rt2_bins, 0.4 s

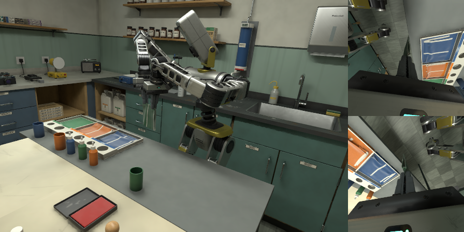R 367 -117 172, 4 17 -98, -98 20 0, 2. L 384 -26 173, -4 -17 -98, 98 -20 0, 2. Base. Camera 1022 775 466, -66 -68 -31, -73 68 7

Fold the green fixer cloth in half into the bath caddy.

0 128 128 128 128 128 128 255 127 128 128 128 128 128 255 128 128 80
